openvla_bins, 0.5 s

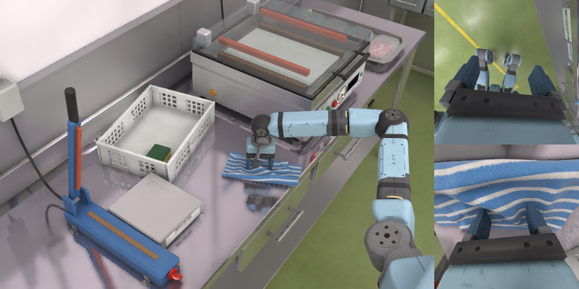R 147 68 1747, 0 75 66, -100 -3 3, 67. L -38 491 1014, -1 75 66, -15 -66 74, 94. Camera 2071, 1 -75 -66

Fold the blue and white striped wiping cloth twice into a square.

131 128 128 128 129 127 210 128 128 128 128 128 128 255
